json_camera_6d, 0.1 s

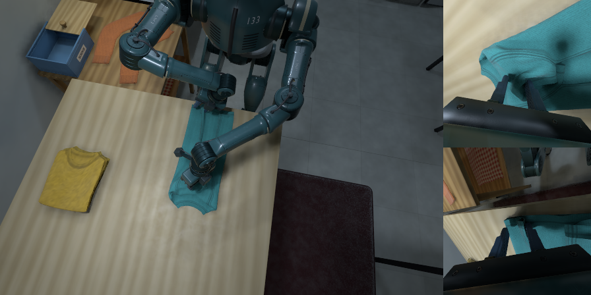R -85 -166 958, -49 20 85, 85 33 42, 36. L -98 130 849, -22 52 83, 70 -51 51, 36. Base. Camera 884, 4 -33 -94
{"right": {"position": [-0.085, -0.166, 0.958], "rotation": [0.191, -0.923, 0.334, 0.849, 0.326, 0.416], "gripper": 0.036}, "left": {"position": [-0.098, 0.130, 0.849], "rotation": [-0.682, -0.688, 0.246, 0.696, -0.510, 0.505], "gripper": 0.036}, "base": [0.000, 0.000, 0.000]}

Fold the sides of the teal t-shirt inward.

{"right": {"position": [-0.087, -0.168, 0.954], "rotation": [0.190, -0.923, 0.333, 0.849, 0.325, 0.416], "gripper": 0.036}, "left": {"position": [-0.100, 0.130, 0.845], "rotation": [-0.683, -0.688, 0.246, 0.696, -0.509, 0.506], "gripper": 0.038}, "base": [0.000, 0.000, 0.000]}
